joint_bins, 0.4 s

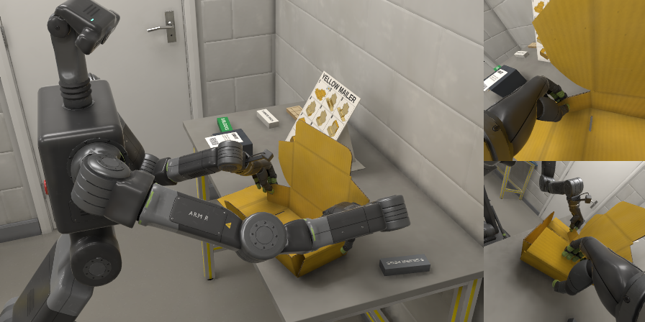R joints 65 22 -39 36 95 -101 -98, 546 -194 910, -7 25 -97, -27 93 26, 57, tips 15 10 124, 21 83 125, 4 83 126, -12 85 122, -27 86 109. L joints 21 11 -34 106 -19 -94 87, 501 143 852, 31 -16 -94, -62 -78 -7, 0, tips 15 -45 122, 21 -56 124, 4 -60 123, -13 -55 122, -28 -57 110. Torso joints 327. Base. Camera 20 -1186 1802, 24 82 -51, 95 -30 -3

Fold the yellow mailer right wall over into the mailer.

119 127 123 142 140 139 135 154 128 128 128 128 128 128 127 129 127 128 128 128 128 128 128 128 128 128 128 128 128 128 0 128 128 128 128 128 128 128 128 128 128 128 128 128 128 128 128 128 128 128
